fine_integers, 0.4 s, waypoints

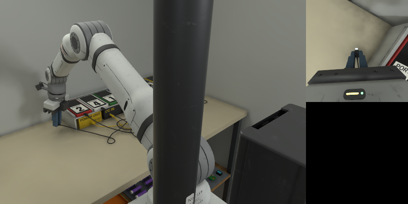R 764 38 47, 14 10 -98, 57 -82 0, 11. Base. Camera -245 320 600, 70 -57 -43, -63 -78 0
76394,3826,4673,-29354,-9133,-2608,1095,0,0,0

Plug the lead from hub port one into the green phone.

72404,2059,10284,-29747,-8109,-2539,0,-1,0,-3
